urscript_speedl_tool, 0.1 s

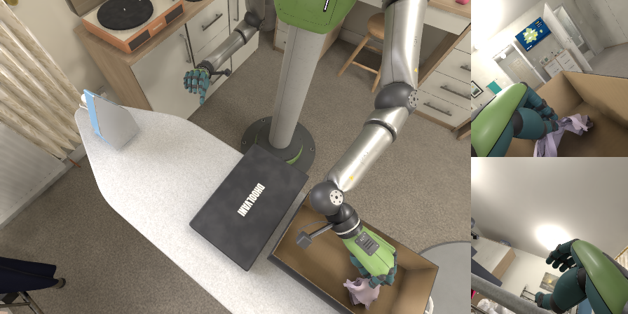R -142 668 593, -3 14 -99, -1 -99 -14, 52, tips 15 14 124, 21 80 125, 4 81 125, -13 80 122, -28 83 109. L 295 632 6, 32 85 -43, -54 53 65, 0, tips 14 -38 126, 20 -51 126, 3 -49 126, -12 -47 122, -28 -49 109. Camera 1588, -2 89 46, 100 2 0

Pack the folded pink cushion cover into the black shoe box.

speedl(in_tool([0.000, 0.000, 0.000, 0.00, 0.00, 0.00]), a=5) # right
rq_move(116) # right
set_thumb([0.000, 0.000, 0.000]) # right
set_index([0.000, 0.000, 0.000]) # right
set_middle([0.000, 0.000, 0.000]) # right
set_ring([0.000, 0.000, 0.000]) # right
set_little([0.000, 0.000, 0.000]) # right
speedl(in_tool([0.002, 0.094, 0.007, -0.28, 0.00, -0.01]), a=5) # left
rq_move(255) # left
set_thumb([0.000, 0.000, 0.000]) # left
set_index([0.000, 0.000, 0.000]) # left
set_middle([0.000, 0.000, 0.000]) # left
set_ring([0.000, 0.000, 0.000]) # left
set_little([0.000, 0.000, 0.000]) # left
